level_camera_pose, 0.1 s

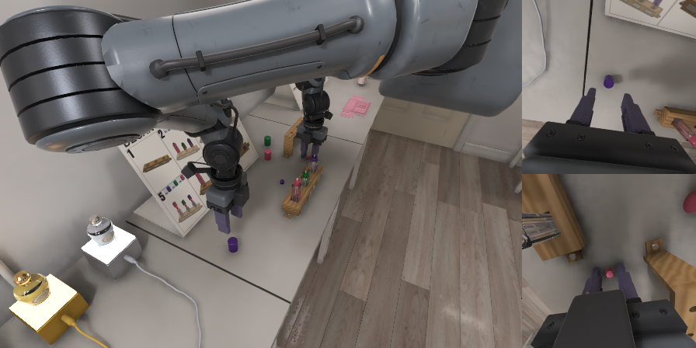R 177 624 857, 0 100 0, -83 0 56, 30. L -70 527 464, 0 100 0, 46 0 89, 46. Camera 1440, 0 64 77, 100 0 0
R544656464500600500417500556030 L482632366500600500546500589046

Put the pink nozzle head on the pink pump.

R544657464500600500417500556030
